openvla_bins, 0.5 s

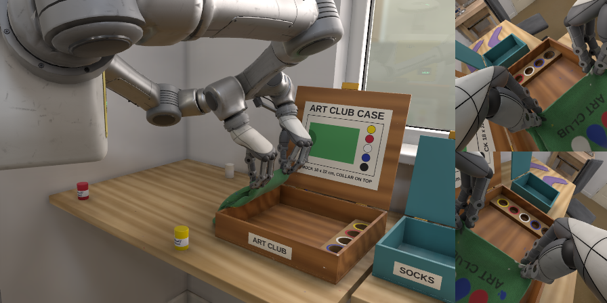R 77 74 996, -6 90 42, 83 28 -49, 1, tips 16 39 136, 25 55 136, 7 55 137, -11 51 132. L 166 47 1103, -22 94 26, -63 -34 70, 0, tips 16 -39 136, 26 -55 136, 7 -56 138, -11 -52 132. Base. Camera 471, 2 -97 -25

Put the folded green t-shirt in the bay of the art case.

156 160 112 132 128 127 0 128 128 128 128 128 128 128 128 128 128 128 128 155 161 113 130 128 127 0 128 128 128 128 128 128 128 128 128 128 128 128 128 128 128
